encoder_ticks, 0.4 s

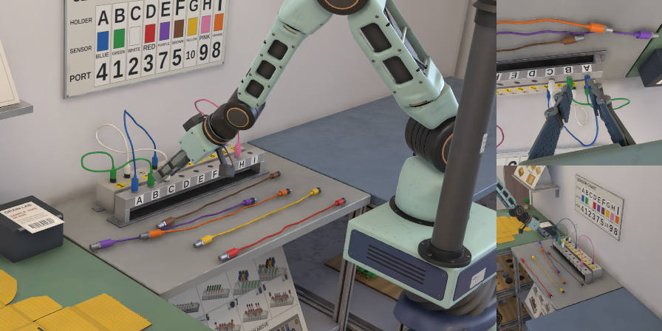R joints -63 36 -40 128 7 -15 18, 554 178 137, 69 1 -72, -13 99 -11, 31. Torso joints 352. Base. Camera -614 1305 855, 59 -70 -39, -74 -67 9
1336,2453,1596,3503,2131,1881,2258,31,352,0,0,2048

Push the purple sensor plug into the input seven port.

1557,2361,1743,3440,1924,2135,2100,31,352,0,0,2048
